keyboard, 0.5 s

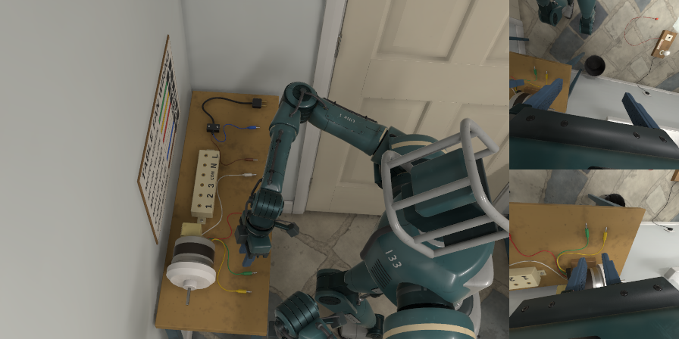R 1 1289 564, -23 96 -18, 22 -13 -97, 28. L 89 1144 302, 0 100 0, -6 0 -100, 110. Base. Camera 1405, 2 84 54, 100 -2 0

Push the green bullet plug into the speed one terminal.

R> f21 s2 i7 e14 l13
